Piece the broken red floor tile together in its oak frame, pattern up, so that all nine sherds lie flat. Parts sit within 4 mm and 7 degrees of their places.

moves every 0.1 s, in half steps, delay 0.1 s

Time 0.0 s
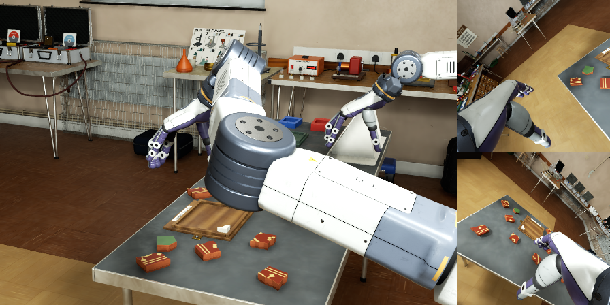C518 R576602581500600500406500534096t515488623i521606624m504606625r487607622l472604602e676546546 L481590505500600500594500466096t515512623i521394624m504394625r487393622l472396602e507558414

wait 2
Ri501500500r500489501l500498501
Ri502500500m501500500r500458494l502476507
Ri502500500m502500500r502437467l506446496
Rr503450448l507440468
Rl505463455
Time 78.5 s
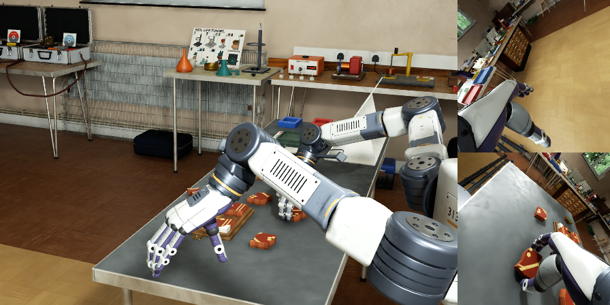C518 R549669634496600503440500420071t515504624i524590625m507590625r490540566l478539559e629593617 L485620466500600500596500528096t515512623i521394624m504394625r487393622l472396602e559587408

Rt500505500i500494500m500495500
hold
Rt500505500i500495500m500495500
Rt500504500i500495500m500495500
Rt500504500i500495500m500495500
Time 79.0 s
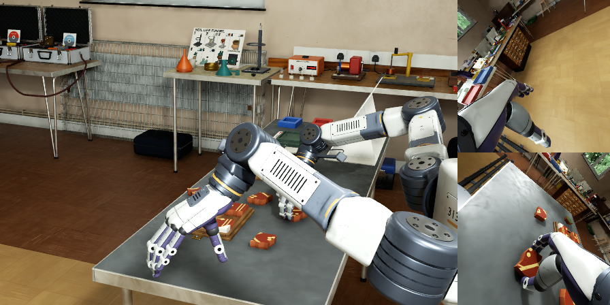C518 R549669634496600503440500420060t515509624i524584625m506584625r490540566l478539559e629593617 L485620466500600500596500528096t515512623i521394624m504394625r487393622l472396602e559587408

Rt500499500i500500501m500495500
Rt500505500i500498500m500499500
Rt501515499i499494499m500496499r500501498l501500498
Rt501523497i499490498m500492498r500500497
Rt501523497i499489499m500490498r500500497l501500497
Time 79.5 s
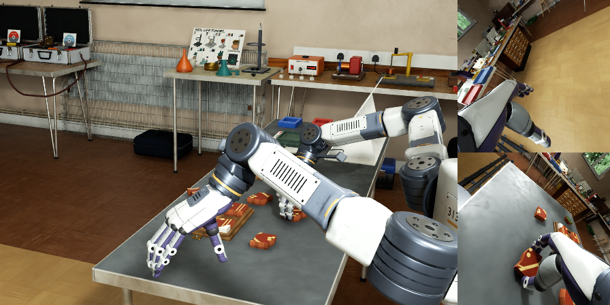C518 R549669634496600503440500420057t515511624i523582625m507582625r490540564l479539558e629593617 L485620466500600500596500528096t515512623i521394624m504394625r487393622l472396602e559587408

Rt501523497i499487499m499488498r500500497
R500498500r500500497l500500498
R500488500r500500497l500500498
R500474500t502523497m500489498r500500497l500500498
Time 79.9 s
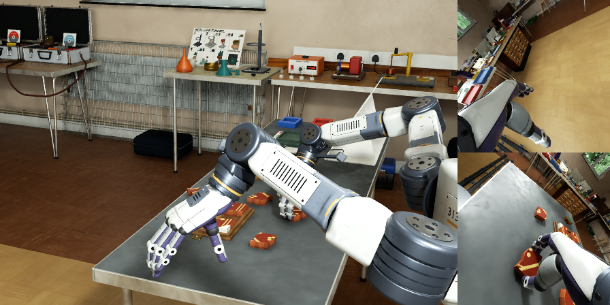C518 R549668634496600503440500420056t515511624i523582625m506582625r490540560l479540555e629593617 L485620466500600500596500528096t515512623i521394624m504394625r487393622l472396602e559587408

R498452499
R490438497r500501497l500501498
R462444488500496500500e479482502
R433462476500490500500
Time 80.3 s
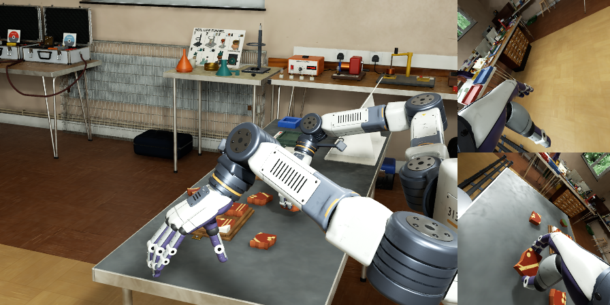C518 R546657633496600504440500420056t515511624i523582625m506582625r490541557l479540553e629590617 L485619466500600500596500528096t515512623i521394624m504394625r487393622l472396602e559586408

R415484468500486500500t501523497r499501499l500501499
R407496468500486500500
R409500469500486500500
R410502467500486500500r500502499l500501499
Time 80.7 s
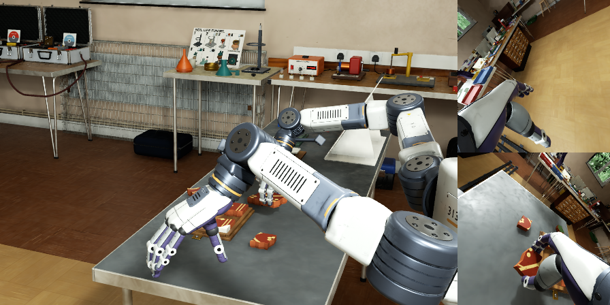C518 R529655627496600503449500414056t515511624i523582625m506582625r490542556l478541552e614593620 L485620466500600500596500528096t515512623i521394624m504394625r487393622l472396602e559586408

R410502467502486501500
R407502468502488501500
R407500468500488500500
R407500468500486500500
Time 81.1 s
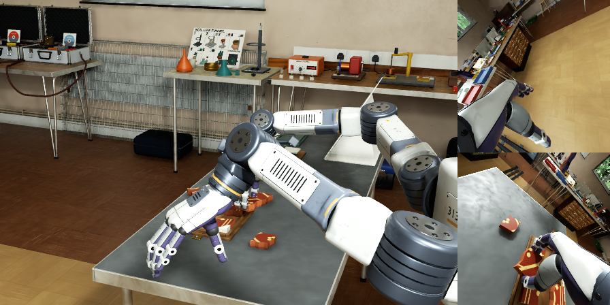C518 R510656620495600503457500410056t515511624i523582625m506581625r490543556l478542551e597600621 L485620466500600500596500528096t515512623i521394624m504394625r487393622l472396602e559586408

R407500468500486500500
R407502468502488501500
R415506468502488501500
R427510472502490501500
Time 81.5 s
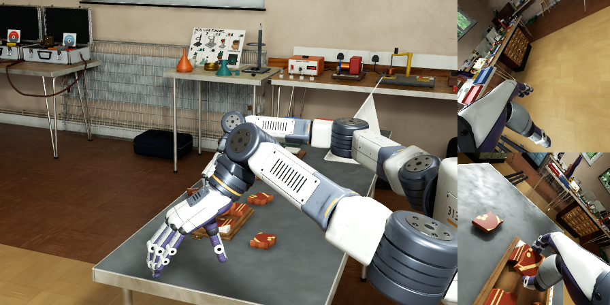C518 R492657614495600502465501406056t515511624i523582625m506581625r490543556l478542551e577610616 L485620466500600500596500528096t515512623i521394624m504394625r487393622l472396602e559586408

R453516483500494500500
R479520495
R497514500
hold
